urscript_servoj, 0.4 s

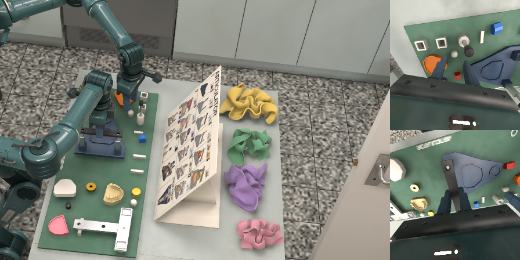R joints 94 14 -90 89 -86 91 -105, 452 -1 111, 0 0 -100, -1 100 0, 19. L joints 100 33 -107 85 -80 79 30, 523 170 74, 0 0 -100, -34 -94 0, 40. Torso joints 380. Base. Camera 672 -1226 1543, 4 66 -75, 99 6 10
servoj([1.6355, 0.2461, -1.5748, 1.5546, -1.5079, 1.5855, -1.8386]) # right
rq_move(211) # right
servoj([1.7449, 0.5781, -1.8713, 1.4847, -1.4045, 1.3819, 0.5223]) # left
rq_move(162) # left
set_torso([0.380])
set_base([0.000, 0.000, 0.0000])

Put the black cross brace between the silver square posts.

servoj([1.6241, 0.2488, -1.5828, 1.5609, -1.5189, 1.5736, -1.8355]) # right
rq_move(254) # right
set_base([0.000, 0.000, 0.0003])
